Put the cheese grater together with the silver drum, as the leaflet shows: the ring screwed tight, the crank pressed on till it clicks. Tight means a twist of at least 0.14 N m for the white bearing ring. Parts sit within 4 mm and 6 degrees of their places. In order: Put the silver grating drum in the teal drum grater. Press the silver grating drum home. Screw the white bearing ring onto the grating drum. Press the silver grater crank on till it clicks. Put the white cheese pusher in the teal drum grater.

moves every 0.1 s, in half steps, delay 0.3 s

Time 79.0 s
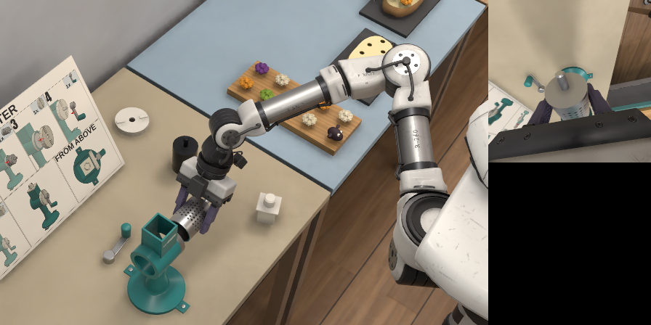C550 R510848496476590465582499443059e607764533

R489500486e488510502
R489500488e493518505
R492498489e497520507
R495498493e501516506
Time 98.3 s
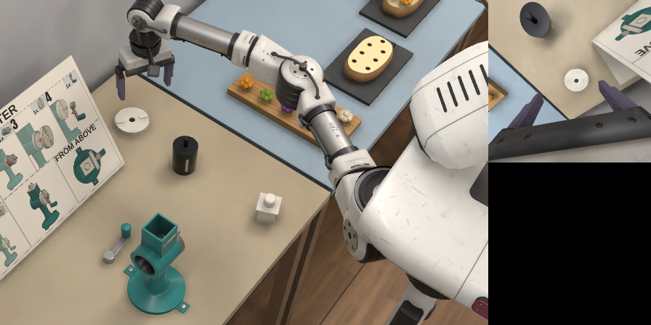C550 R477845587499600500413500451106e560788545

hold
R502498498
hold
hold
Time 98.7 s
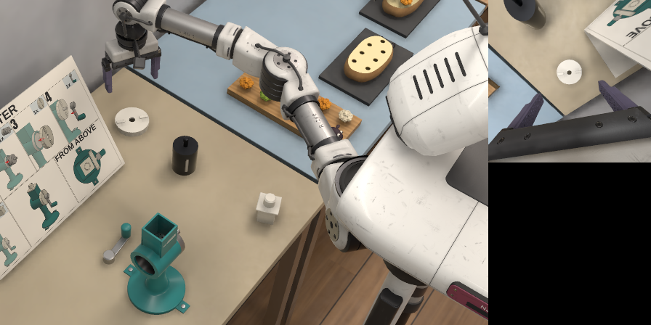C550 R472844590499600500413500451106e552788550

hold
R500514500
R498532500
R500554500
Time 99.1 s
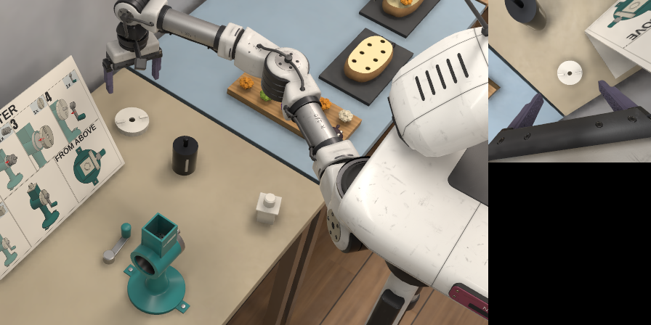C550 R472845590499600500413499451106e553788550

R500564500
R502572500
R500574500
R500576500
